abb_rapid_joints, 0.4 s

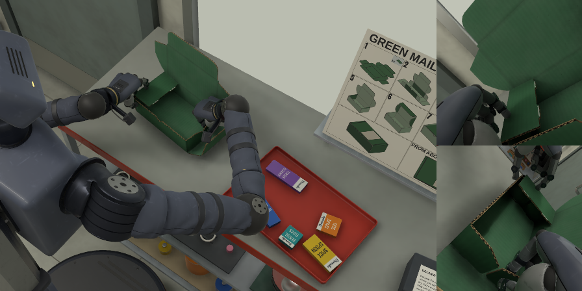R joints 49 35 -61 86 80 -58 -54, 545 -92 35, 16 1 -99, 5 100 1, 0, tips 16 39 124, 17 50 125, 6 45 63, -10 43 55, -22 42 50. L joints 12 27 -45 122 -23 -75 56, 498 123 72, 40 6 -91, -91 -5 -41, 28, tips 14 -19 124, 15 -81 125, 6 -44 69, -10 -41 62, -21 -40 56. Torso joints 735. Base. Camera -230 -676 1370, 46 32 -83, 58 -81 1
T_ROB_R: MoveAbsJ [48.8,34.5,-60.9,86.3,80.3,-58.4,-53.7], vmax, fine, tool0;
T_ROB_R: g_MoveTo 0.0;
T_ROB_R: Set_thumb [15.9,39.1,123.5];
T_ROB_R: Set_index [16.8,50.2,125.2];
T_ROB_R: Set_middle [6.3,44.9,62.9];
T_ROB_R: Set_ring [-9.7,42.9,55.4];
T_ROB_R: Set_little [-21.5,42.0,50.1];
T_ROB_L: MoveAbsJ [11.8,26.6,-44.9,122.0,-22.5,-75.1,55.7], vmax, fine, tool0;
T_ROB_L: g_MoveTo 28.3;
T_ROB_L: Set_thumb [13.9,-18.9,123.9];
T_ROB_L: Set_index [14.7,-80.6,125.0];
T_ROB_L: Set_middle [6.2,-43.8,69.4];
T_ROB_L: Set_ring [-9.7,-41.0,61.8];
T_ROB_L: Set_little [-21.2,-39.9,55.8];
Set_torso [734.6];
Set_base [0.0,0.0,0.0];

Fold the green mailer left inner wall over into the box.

T_ROB_R: MoveAbsJ [48.4,33.6,-61.4,84.0,80.9,-58.6,-55.2], vmax, fine, tool0;
T_ROB_R: Set_thumb [20.4,70.2,107.5];
T_ROB_R: Set_index [23.6,17.9,105.6];
T_ROB_R: Set_middle [6.3,44.9,62.8];
T_ROB_R: Set_ring [-9.9,43.1,55.2];
T_ROB_R: Set_little [-21.5,42.0,50.5];
T_ROB_L: MoveAbsJ [13.2,25.3,-43.3,119.9,-19.3,-76.7,55.4], vmax, fine, tool0;
T_ROB_L: g_MoveTo 11.7;
T_ROB_L: Set_thumb [16.0,-26.6,123.0];
T_ROB_L: Set_index [15.8,-71.6,124.0];
T_ROB_L: Set_middle [6.3,-43.9,71.0];
T_ROB_L: Set_ring [-9.8,-41.0,62.4];
T_ROB_L: Set_little [-21.1,-39.9,57.0];
Set_torso [733.7];
